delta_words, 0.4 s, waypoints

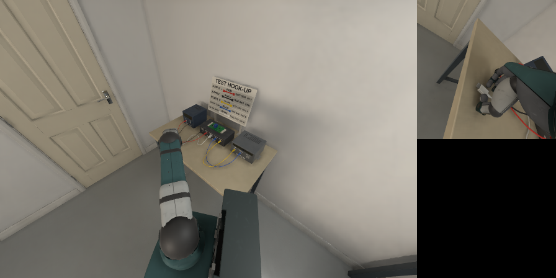R -273 850 819, 10 99 4, -38 0 93, 11, tips 17 28 106, 18 65 107, 6 43 73. Base. Head -78 43. Camera 850, 0 68 74, 100 0 0

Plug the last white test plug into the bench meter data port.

R down 4 tipaway 0 open 1t500500501i500501500m500500501 B500500500
